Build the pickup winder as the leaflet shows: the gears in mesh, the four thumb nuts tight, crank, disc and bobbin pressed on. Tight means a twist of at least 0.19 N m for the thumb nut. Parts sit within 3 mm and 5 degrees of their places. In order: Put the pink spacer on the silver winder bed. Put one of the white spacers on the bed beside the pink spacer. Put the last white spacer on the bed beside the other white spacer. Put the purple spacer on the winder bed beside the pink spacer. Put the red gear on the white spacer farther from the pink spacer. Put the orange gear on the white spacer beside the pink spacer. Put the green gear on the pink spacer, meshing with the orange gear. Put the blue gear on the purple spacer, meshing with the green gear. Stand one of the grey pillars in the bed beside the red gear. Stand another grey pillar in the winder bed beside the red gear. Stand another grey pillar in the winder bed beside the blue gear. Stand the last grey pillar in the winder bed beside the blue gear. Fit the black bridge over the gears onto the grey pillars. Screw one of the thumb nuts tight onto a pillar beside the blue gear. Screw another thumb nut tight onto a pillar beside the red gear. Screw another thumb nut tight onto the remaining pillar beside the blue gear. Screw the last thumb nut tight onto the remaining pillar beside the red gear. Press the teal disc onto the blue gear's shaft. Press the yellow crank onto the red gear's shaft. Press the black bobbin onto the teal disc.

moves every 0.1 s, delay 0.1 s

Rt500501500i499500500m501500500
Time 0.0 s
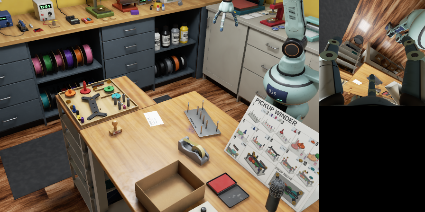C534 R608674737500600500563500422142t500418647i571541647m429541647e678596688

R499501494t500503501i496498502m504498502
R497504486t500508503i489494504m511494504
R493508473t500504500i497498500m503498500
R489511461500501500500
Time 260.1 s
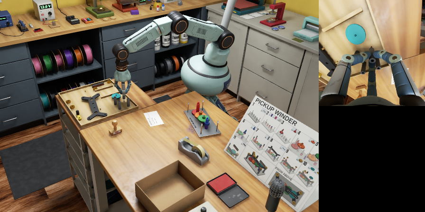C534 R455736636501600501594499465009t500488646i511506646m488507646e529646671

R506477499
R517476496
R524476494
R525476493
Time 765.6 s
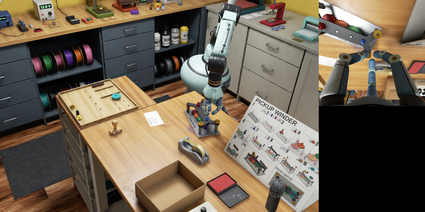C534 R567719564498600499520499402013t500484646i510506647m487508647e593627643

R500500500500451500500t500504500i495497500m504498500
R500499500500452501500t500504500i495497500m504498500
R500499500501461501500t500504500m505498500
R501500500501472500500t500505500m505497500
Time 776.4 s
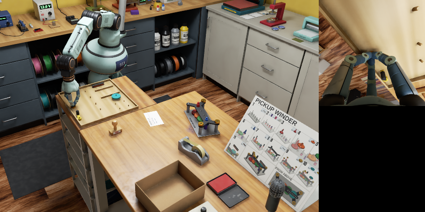C534 R385747620500600500589500453000t500492647i505502647m494502647e407655699

R506502503
R505502504
R504502504
hold
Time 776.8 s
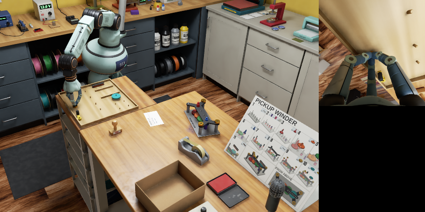C534 R388747622500600500589500453000t500492647i505502647m494502647e409653700

hold
hold
R501499501
R501496500i487493492
R500496499t500505496i492496494m508496494
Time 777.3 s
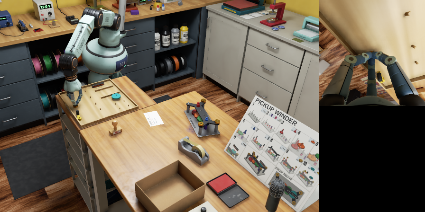C534 R388747622500600500589500453000t500492647i505503647m494503647e409652700

R499497497t500500498i499500497m502500497
R499498496t500486500i514509499m487509499
R499498497t500485500i517510500m484510500
Rt500485501
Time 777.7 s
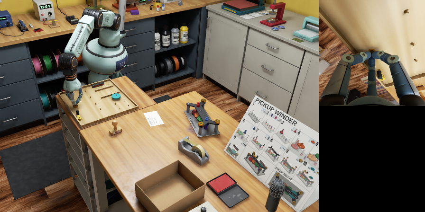C534 R388745621501600500589500453011t500485646i511506646m489506646e409653700

R500500499
hold
hold
hold
hold
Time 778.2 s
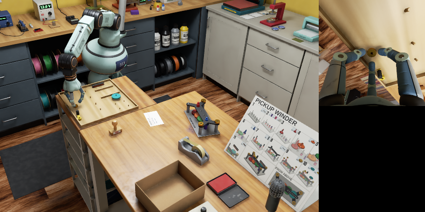C534 R388745621501600500588500453036t500474647i523513647m478513647e409653700

hold
R500503500
R500506500
R500506500
R500505500
R500505500
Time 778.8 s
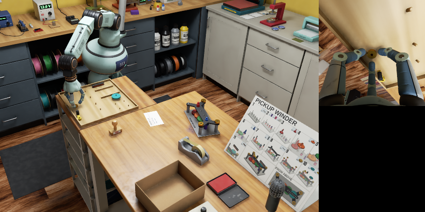C534 R388747621501600500588500453036t500474647i523513647m478513647e409654699

R500505499
R500504499
R500504500
R500504500
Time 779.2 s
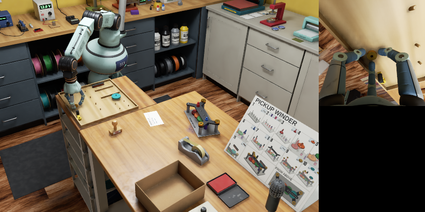C534 R388749620501600500588500453036t500474647i523513647m478513647e408655699

R500503500
hold
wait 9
Rt500505500i495497500m504497500
hold
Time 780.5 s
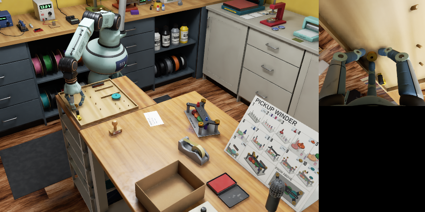C534 R388750620501600500588500453036t500474647i523513647m478513647e408656699

Rt500505500i495497500m505497500
Rt500505500i495497500m505498500
Rt500505500i496498500m505498500
Rt500503499i496498498m504498498
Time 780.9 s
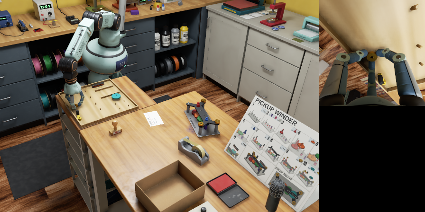C534 R388750620501600500588500453024t500480647i517510647m482510647e408656699

R500501500t500506497i491495495m509495495
R500500500t500510495i486492492m513492492
R500497501t500510495
R500491501
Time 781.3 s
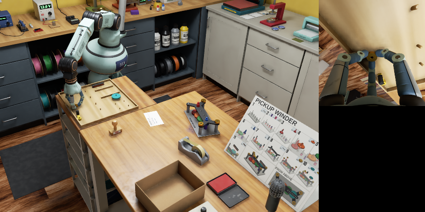C534 R388750621501600500588500453020t500482646i516509646m484509646e408655699

R500484500
R499478503500497500500
R499472508500492500500
R499468512500489499500
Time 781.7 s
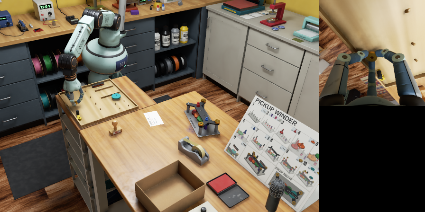C534 R388742622501600500590500457020t500482646i516509646m484509646e409649701

R499466514500488499500
R497473519501487499500
R493484528501485500500
R489490536500483500500
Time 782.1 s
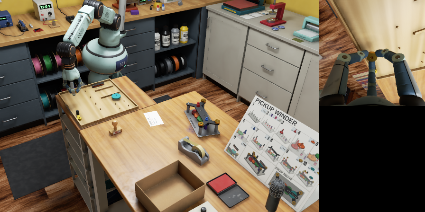C534 R387730629502600500597498474020t500482646i516509646m484509646e410636708

R487491539500483500500
R487492539501483500500
R486492539501483500500
R486492538501483500500
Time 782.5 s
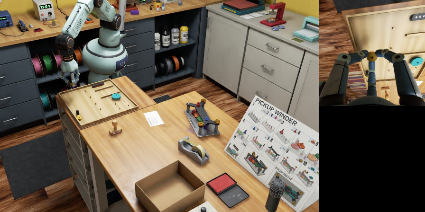C534 R382727644502600500600498497020t500482646i516509646m484509646e410626716

R486492538501483500500
R487493537501483500500
R487492537500482500500
R487492537500483500500
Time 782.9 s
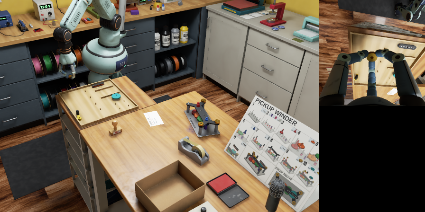C534 R375724660502600501597498522020t500482646i516509646m484509646e409616725

R486492538501483501500
R486492538501483501500
R487492538501483500500
R490494530501487500500
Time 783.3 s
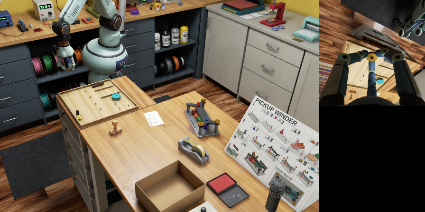C534 R369720677501600501588499547020t500482646i516509646m484509646e409608735

R495498514
R499500502501498500500
hold
R500500500m511493494
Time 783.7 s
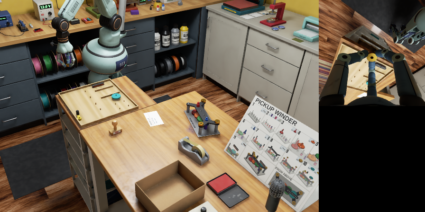C534 R367719684501600502582498558020t500482646i516509646m484509646e409606740

hold
hold
B501502500
B502506500
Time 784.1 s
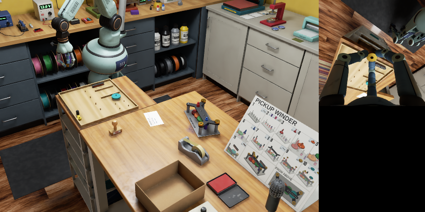C534 R367719684501600502582498558020t500482646i516509646m484509646e409606740

B505511500
B507517500
B509523500
B511527500
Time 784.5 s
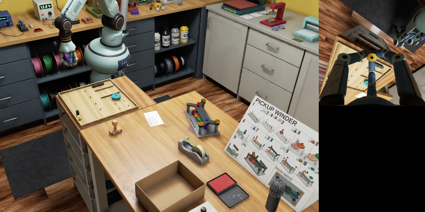C534 R372719689501600502582498558020t500482646i516509646m484509646e415606744

B513531500
B514534501
B515536501
B515536500
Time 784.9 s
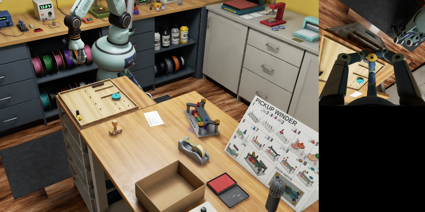C534 R385719699501600502582498558020t500482646i516509646m484509646e427606754

B515535500
B514533500
B513531500
B511527500
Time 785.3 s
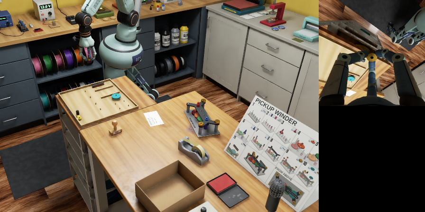C534 R397719709501600502582498558020t500482646i516509646m484509646e440606764

B510523500
B508518500
B505513500
Ri486494493m510492495 B502506500
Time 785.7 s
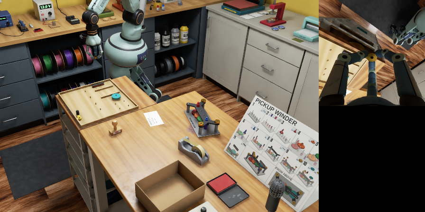C534 R405719714501600502582498558020t500482646i516509646m484509646e447606769

B502502500
B507501500
Ri488493494m512493494 B516503500
B525505500
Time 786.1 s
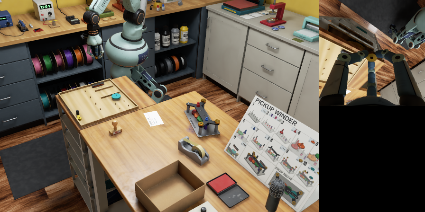C534 R406719714501600502582498558020t500482646i514510646m483508646e448606769

B532506500
B539507500
B546509500
B552510500
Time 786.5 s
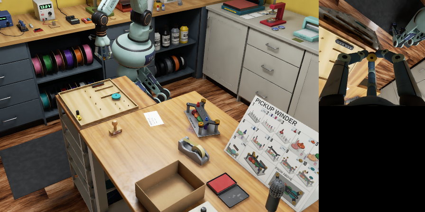C534 R420719709501600502582498558020t500482646i515509646m483508646e461606765

Ri489492494m513494494 B557511500
B561512500
B564512500
B568513500
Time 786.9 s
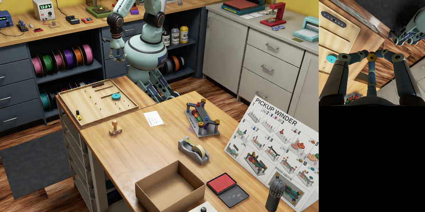C534 R445719701501600502582498558020t500482646i515509646m484509646e484606757

B570513499
B570513499
B568513500
B566513500
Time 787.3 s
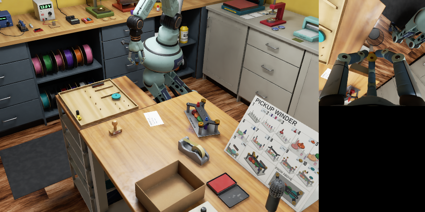C534 R478719690501600502582498558020t500482646i515509646m484509646e521606746

B565512500
B563512500
B559511500
B553510500
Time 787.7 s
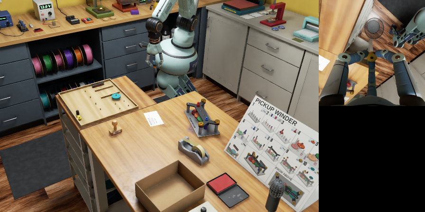C534 R505719682501600502582498558020t500482646i515509646m484509646e547606737

B546508500
B540507500
B533506499
B525505499
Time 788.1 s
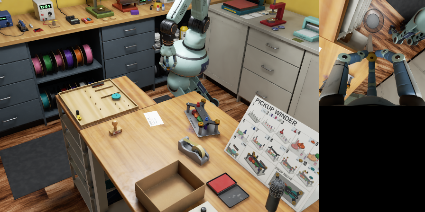C534 R522719676501600502582498557020t500482646i515509646m484509646e564606731

B517504500
B509502500
B504499500
B505494500
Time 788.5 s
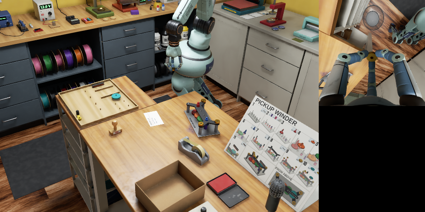C534 R526719675501600502582498557020t500482646i515509646m484509646e569606730

B511489500
B518483500
B524477501
B528473501
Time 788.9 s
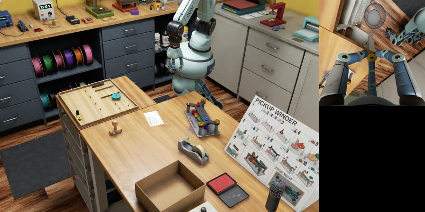C534 R528719667501600502582498557020t500482646i515509646m484509646e570606724

B531469500
B534467500
B536465500
Ri488494494m512492493 B536465500
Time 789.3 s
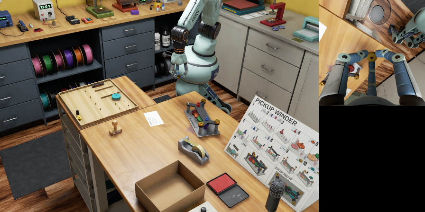C534 R534719648501600502582498558020t500482646i515509646m484509646e576606706

B535465500
B534466500
B532469500
B528472501
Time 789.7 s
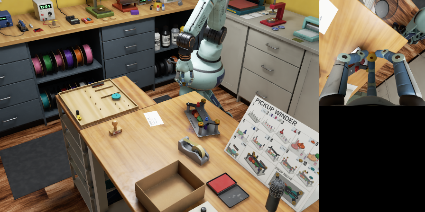C534 R540719628501600502582498557020t500482646i515509646m484508646e582606685

B524476501
B519481500
B513487500
B508493500
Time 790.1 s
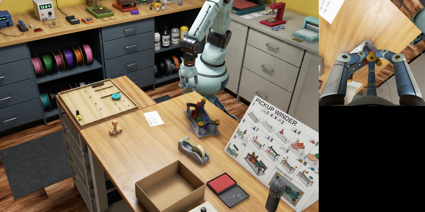C534 R544719614501600502582498558020t500482646i515509646m484508646e586606670

R500499502499500500500
Rt500510495m512494494
hold
hold
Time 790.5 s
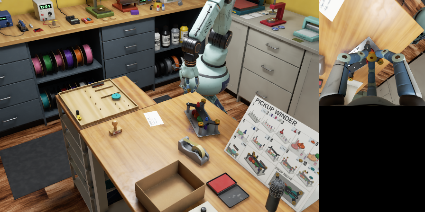C534 R545719613501600501582498558020t500482646i515509646m484509646e587606668

hold
hold
hold
R500502499500503500500
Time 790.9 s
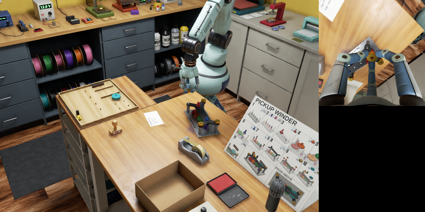C534 R545719613501600501582498558020t500482646i515509646m484509646e587606668

R500505497500506500500
R500508496500509500500
R500509495499511501500
R500510494499513501500
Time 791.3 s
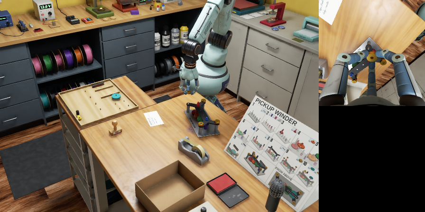C534 R545721611501600501587499549020t500482646i515509646m484509646e586607667

R501510494499514500500i489493494m513493493
R501511494499513500500
R501511494500512501500
R501509496500508501500
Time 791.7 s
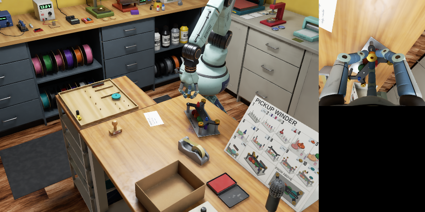C534 R545726609500600500595500531020t500482646i516509646m484509646e585609664

R500508498
R500508500
R500507500
R500504500
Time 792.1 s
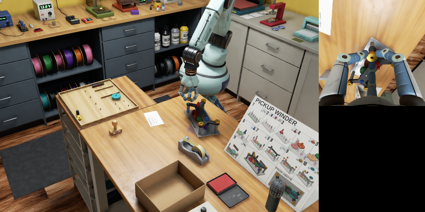C534 R545730608500600500597500526020t500482646i516509646m485509646e585610661

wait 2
R500500501
hold
R500500500m511492494
hold
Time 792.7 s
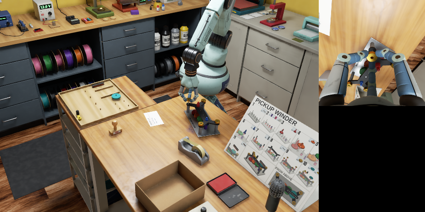C534 R545730608500600500597500526020t500482646i516509646m484509646e585611661

hold
R500501500
hold
R500502501
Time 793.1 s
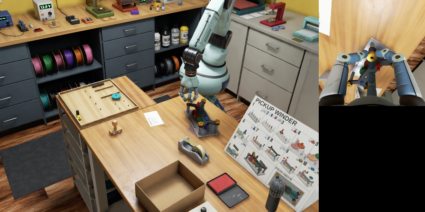C534 R545731608500600500597500526020t500482646i516509646m484509646e584611661

R500503501
R500503501
R500503501
hold
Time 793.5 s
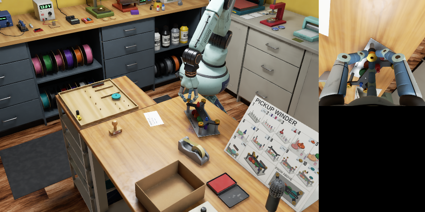C534 R545732609500600500597500526020t500482646i516509646m484509646e584611661

hold
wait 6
R500501499
R500502499
R500502499
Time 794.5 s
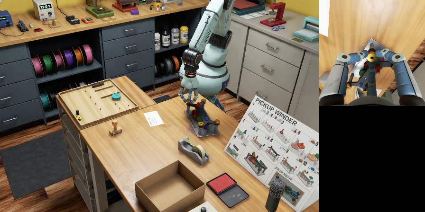C534 R545733608500600500597500526020t500482646i516509646m484509646e584611660

R500502500
R500502500
R500502500
R500502500i489495495m511494494
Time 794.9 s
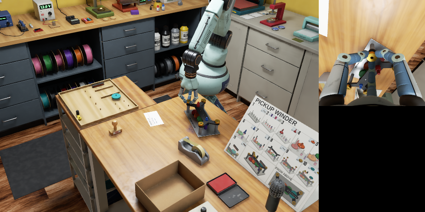C534 R545734608500600500597500526017t500484645i515508645m485508645e584612660

hold
R500501500
hold
hold
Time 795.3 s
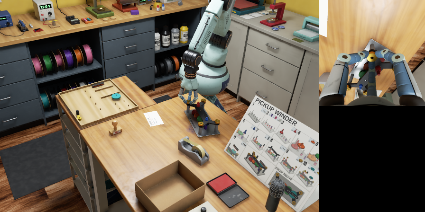C534 R545734608500600500597500526017t500484645i515509646m485508645e584612659

hold
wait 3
R500500500500502500500
R500500500500511500500
R500499500500522500500
